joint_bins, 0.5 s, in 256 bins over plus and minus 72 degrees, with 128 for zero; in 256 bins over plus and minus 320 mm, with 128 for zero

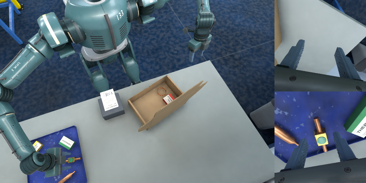R joints 77 68 -93 76 101 -69 -67, 480 -448 43, 6 20 -98, -95 32 1, 50. L joints 88 94 -84 130 85 -84 41, 346 384 179, 20 2 -98, -9 100 0, 60. Torso joints 388. Base. Camera 656 -146 876, -37 19 -91, 48 87 -1

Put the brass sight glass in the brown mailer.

124 126 128 126 128 132 128 117 128 128 128 128 128 128 128 140 128 128 128 128
